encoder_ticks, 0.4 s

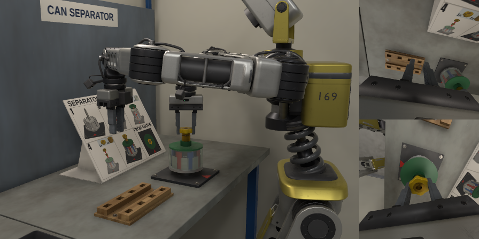R joints 96 42 -96 126 -87 86 162, 336 -125 980, 0 0 -100, 98 19 0, 39. L joints 97 15 -93 72 96 -91 -140, 515 49 1017, 0 0 -100, -29 -96 0, 24. Torso joints 431. Base. Camera 114 1056 1248, 20 -96 -19, -98 -20 0
3144,2527,958,3481,1055,3027,3897,39,3148,2219,995,2869,3144,1010,454,24,431,0,0,2048

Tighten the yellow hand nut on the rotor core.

3144,2528,958,3481,1054,3027,3900,30,3148,2220,995,2869,3144,1010,454,24,431,0,0,2048
